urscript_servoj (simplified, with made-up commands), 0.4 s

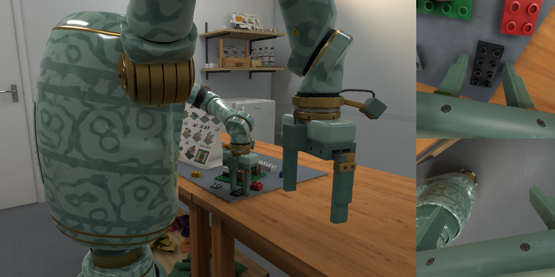R joints 14 137 -24 144 124 -50 46, 294 -373 205, 0 0 -100, 0 -100 0, 110. L joints 83 38 -102 118 -141 91 -94, 390 133 24, 0 -1 -100, 47 -88 1, 45. Torso joints 256. Base. Camera 21 -745 386, 28 94 -20, 96 -29 -1
right: servoj([0.2358, 2.3991, -0.4102, 2.5088, 2.1722, -0.8741, 0.8058])
right: rq_move(0)
left: servoj([1.4567, 0.6580, -1.7843, 2.0678, -2.4595, 1.5921, -1.6423])
left: rq_move(150)
set_torso([0.256])
set_base([0.000, 0.000, 0.0000])

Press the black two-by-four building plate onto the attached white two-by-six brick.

left: servoj([1.4524, 0.6565, -1.7857, 2.0642, -2.4640, 1.5875, -1.6400])
set_base([0.000, 0.000, -0.0004])
